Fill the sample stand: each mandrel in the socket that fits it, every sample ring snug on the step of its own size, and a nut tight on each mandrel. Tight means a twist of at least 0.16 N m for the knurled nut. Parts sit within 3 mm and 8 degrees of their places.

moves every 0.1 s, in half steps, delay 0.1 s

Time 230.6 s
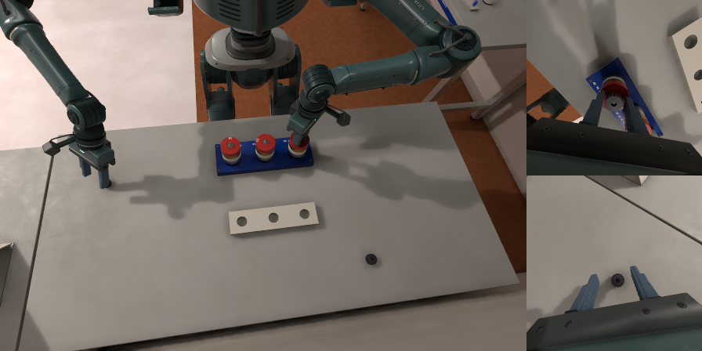C567 R386690323473587459417500555056e364605400 L531676350500600500438500422029e605614368

hold
hold
L500500500500500500493
L500500500500500500504
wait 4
L500500500500548500500
L500500500500594500500e497484496
L500500500500608500500
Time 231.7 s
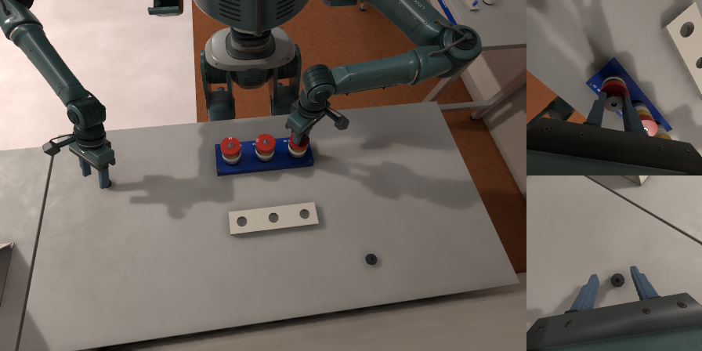C567 R386690323473587459417500555056e364605400 L531676350500600500415500448029e605613368

L500500500500608500500
L500500500498610500500
L500500500498610500500
L500500500498610500500e495484495
L500500500498610500500
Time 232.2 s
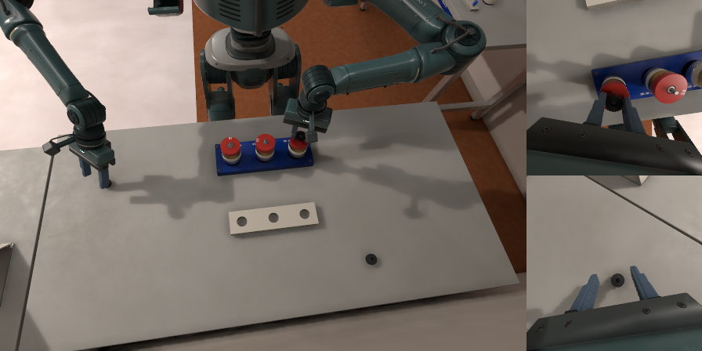C567 R386690323473587459417500555056e364605400 L531676350500600500412500547029e604610367

L502500500498610500500
L502500500498610500500
L502500500500610500500
L500500500498610498500e498486496
L500500500498610500500
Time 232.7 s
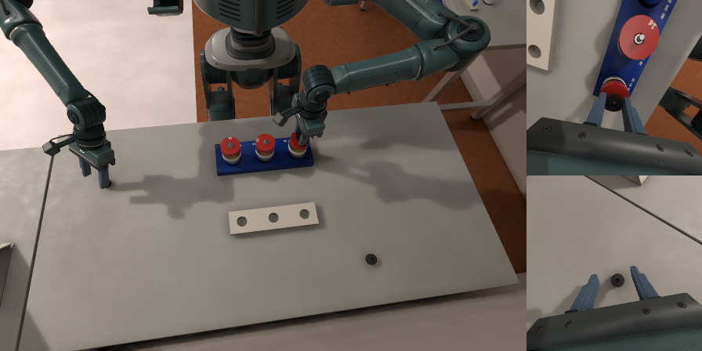C567 R386690323473587459417500555056e364605400 L531676350500600500496500600029e604607367

L500500498498610500500
L500500498498610500500
L500500498498612500500e495484495
L500500498498612500500
L500500498498610502500
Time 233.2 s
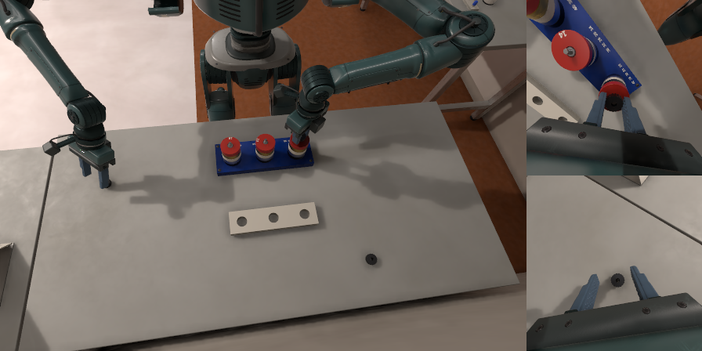C567 R386690323473587459417500555056e364606400 L531676350500600501585499553029e603604366

L500500498498610502500
L498500498498610502500
L498500498498610502500e496486498
L498500498498610502500
L498500498498610502500
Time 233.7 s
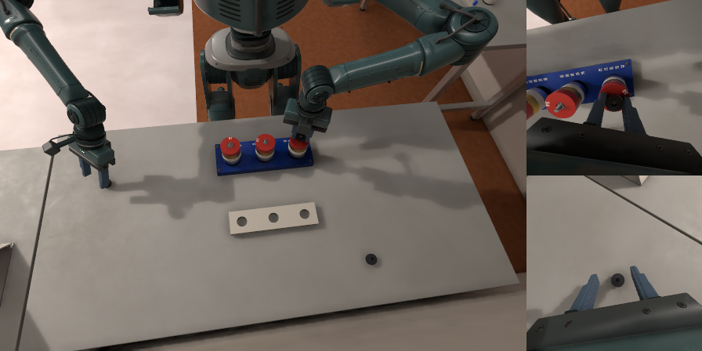C567 R386690323473587459417500555056e364605400 L531676350501600501589500454029e603601365

L498500500498602502500
L498500500498564502500
L498500500500522502500
hold
hold
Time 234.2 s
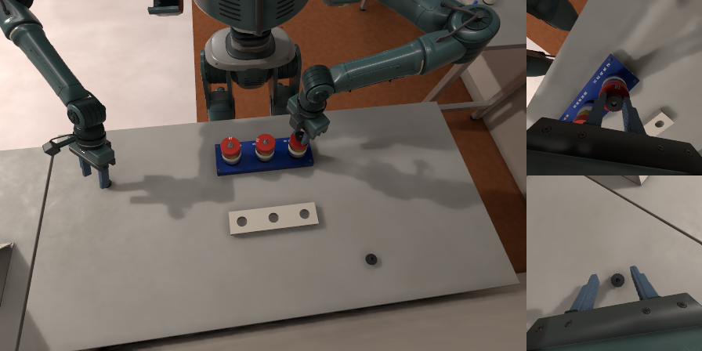C567 R386690323473587459417500555056e364605400 L531676350500600500556500417029e603601365

L498500500500500502510
L498500500500500502508
hold
L500500500500500500500
L500500500500492500500
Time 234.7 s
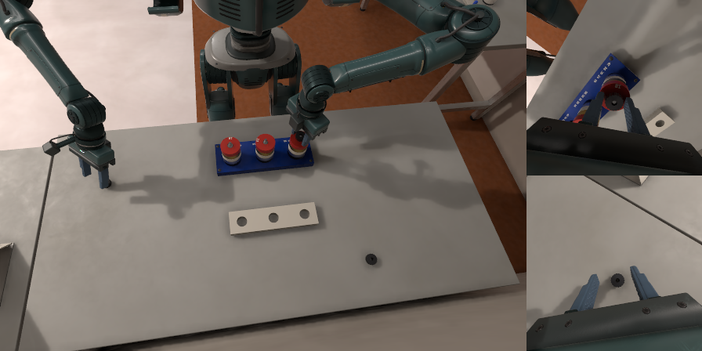C567 R386690323473587459417500555056e364605400 L531676350500600500556500417037e603601365

L500500500500454500500
L500500500502412500500e498502500
L500500500502394500500
L500500500502390500500
L500500500502390500500
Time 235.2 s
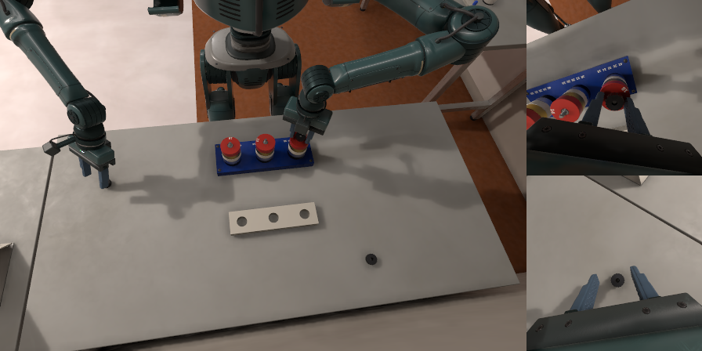C567 R386690323473587459417500555056e364605400 L531676350500600500598500479037e603602366

L502500500500390498500
L500500500500390498500e502506500
L500500500502390500500
L500500500502390500500
L500502500500390500500e500506500
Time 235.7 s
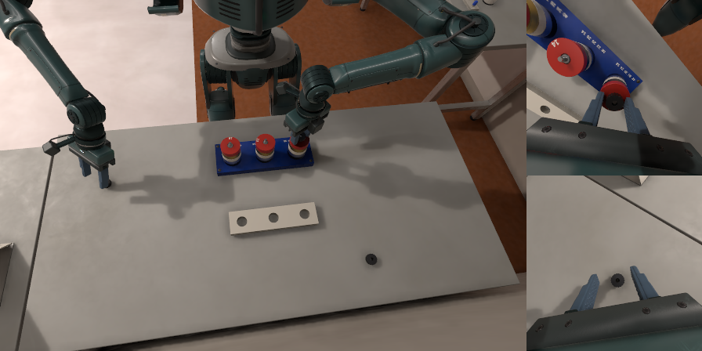C567 R386690323473587459417500555056e364605399 L531676350500600500568499574037e604605366

L500500500500392500500
L500498500500392500500
L500500500500390500500
L500502500502390500500
L500500498502390500500e502508502
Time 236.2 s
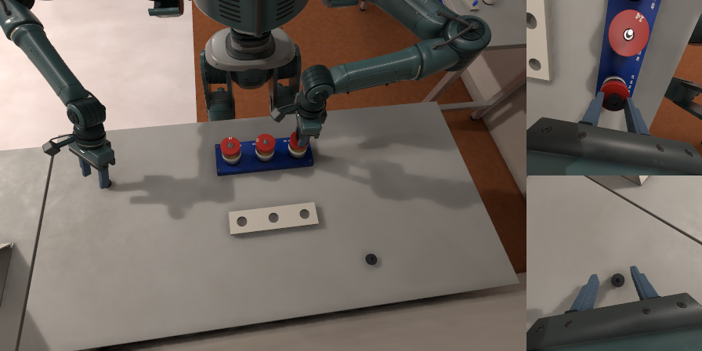C567 R386690323473587459417500555056e364606400 L531676350500600500471500596037e604608367

L500500500500390500500
L500500500500390500500
L500500500500390500500
L502500500502390500500e502504502
L500500500502390500500
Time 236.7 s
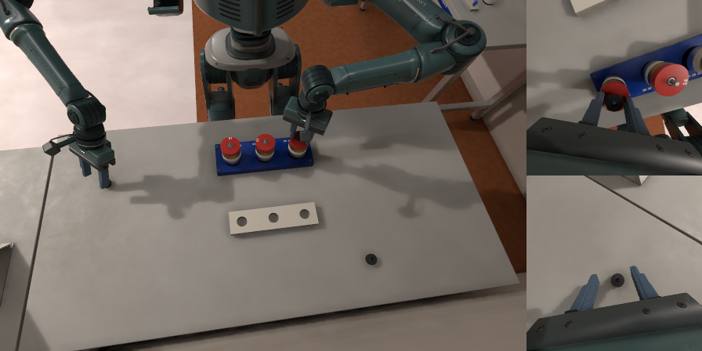C567 R386690323473587459417500555056e364605400 L531676350500600500403500523037e604610367

L500500500500390500500
L500500500500390500500
L502500500502390500500
L500500498502398500500e502508502
L500502500500436500500
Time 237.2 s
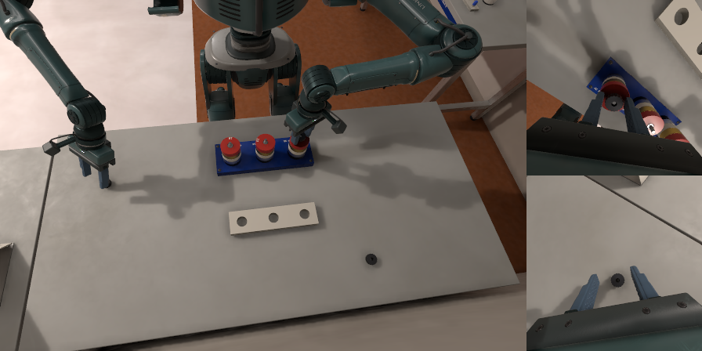C567 R386690323473587459417500555056e364605400 L531676350500600500430500429037e605614368

hold
hold
L500498500500500500486
hold
L500500500
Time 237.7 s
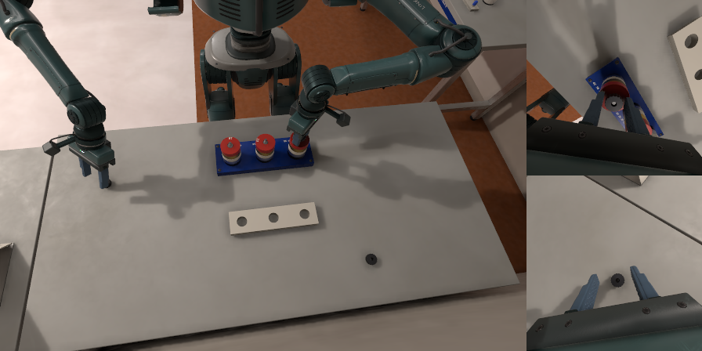C567 R386690323473587459417500555056e364605400 L531676350500600500437500422030e605614368

hold
hold
L500500500500500498493
L500500500500500498504
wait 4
L500500500500546500500
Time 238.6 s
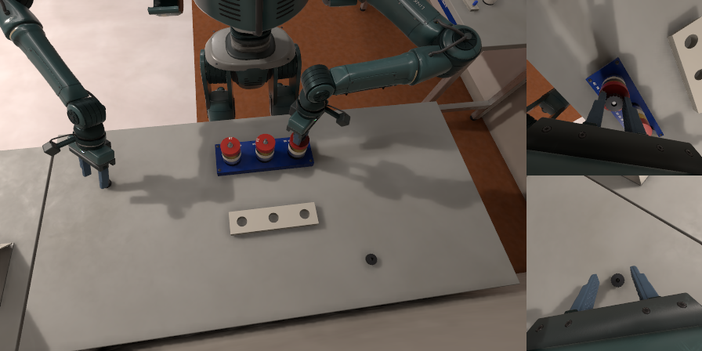C567 R386690323473587459417500555056e364605400 L531676350500600500437500422029e605614368

L500500500500594500500
L500500500500610500500
L500500500500610500500e498484496
L500500500498610500500
L500500500498610500500
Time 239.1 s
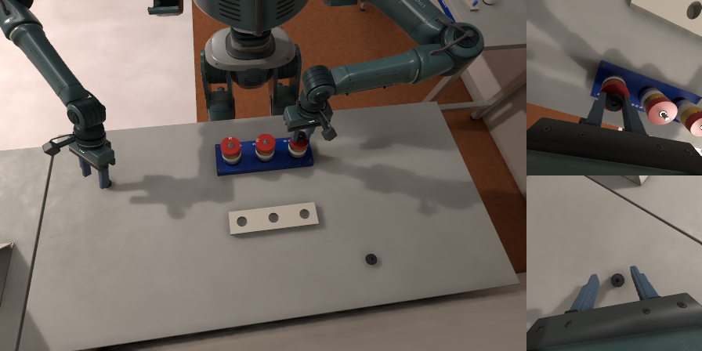C567 R386690323473587459417500555056e364605400 L531676350500600501401500487029e605611368

L500500500498610500500
L500502500498610500500
L502502500498610500500e498486498
L502502500498610500500
L502502500498610498500
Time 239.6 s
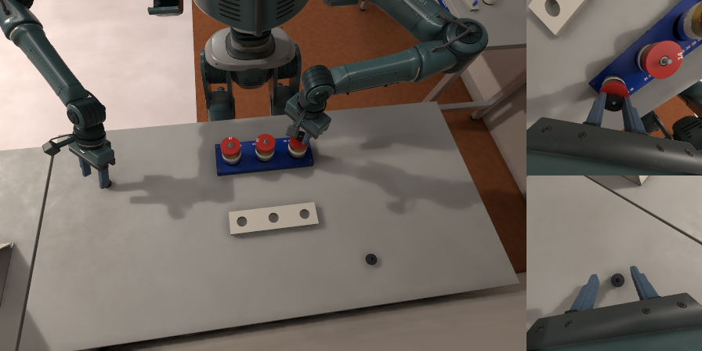C567 R386690323473587459417500555056e364605400 L531676350500600500448499585029e604608367

L502502500498610498500
L502502498498610500500e498486498
L502502498498610500500
L500502498498610500500
L500502498498610500500
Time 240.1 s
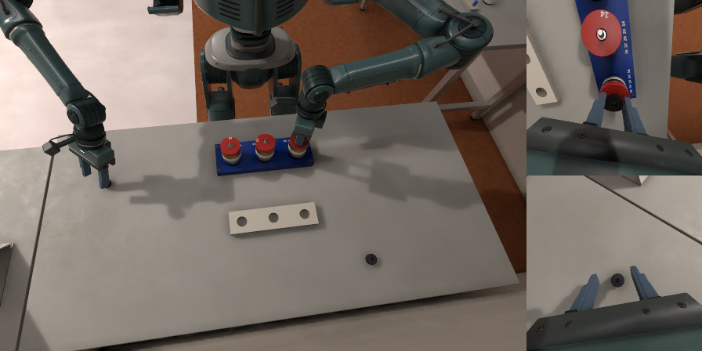C567 R386690323473587459417500555056e364605400 L531676350500600500547500588029e603605366

L500502498498610502500
L500502498498610502500
L500502498498610502500e498486498
L498502498498610502500
L498502498498610502500
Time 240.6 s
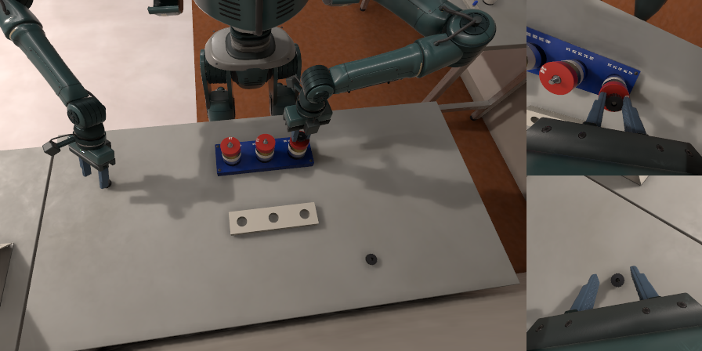C567 R386690323473587459417500555056e364605400 L531676350500600500600500504029e603602366

L498502498498610502500
L498502498498610502500
L498502498498604502500
L498502498500564500500
L498500500500522500500
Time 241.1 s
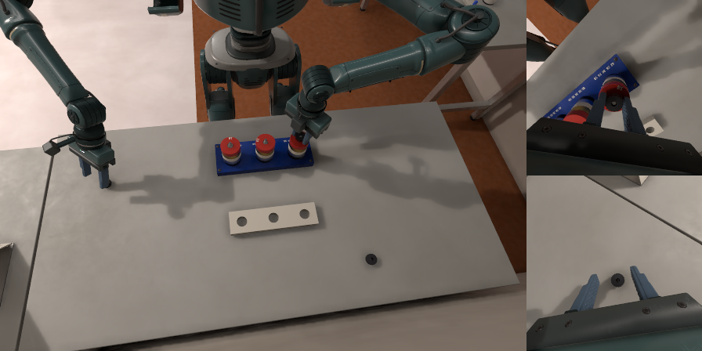C567 R386690323473587459417500555056e364605400 L531676350500600500559500419029e603601365

hold
hold
L498502500500500502510
L498502500500500500507
L498500500500500500500
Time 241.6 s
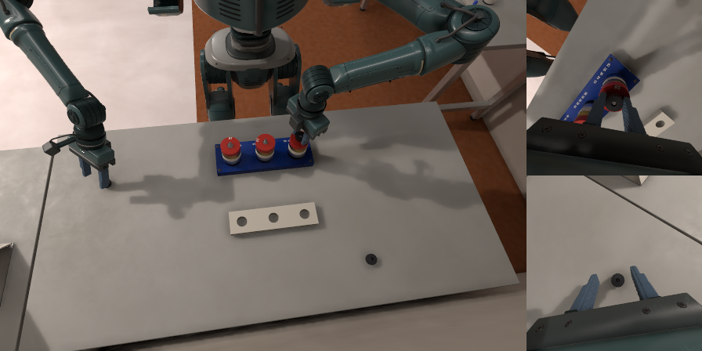C567 R386690323473587459417500555056e364605400 L531676350500600500555500417036e603601365

hold
L500500500500492500500e502494500
L502500500500454500500e498496500
L500500500500414500500
L500500498500396500500
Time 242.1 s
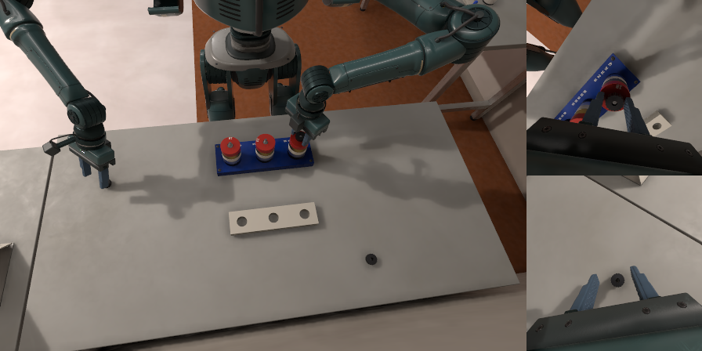C567 R386690323473587459417500555056e364605400 L531676350500600500574500432036e603601365

L500500500502394500500
L500500500502394500500
L502500500502392500500e504504502
L502500498500392500500
L500500498500392500500
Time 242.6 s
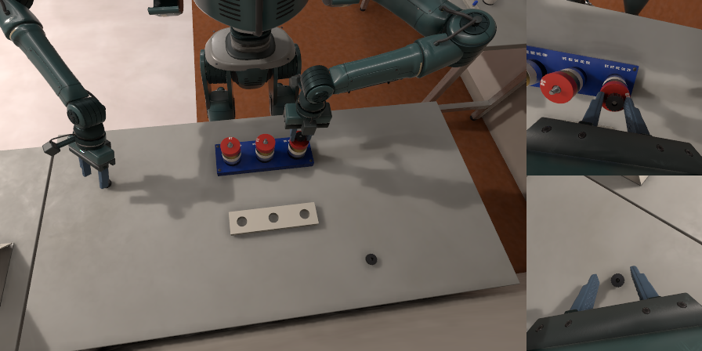C567 R386690323473587459417500555056e364605400 L531676350500600500596500527036e603603366

L498500500502394500500
L500500500502394500500
L500500500500392500500e498504500
L500500502500392500500
L500500502500394500500
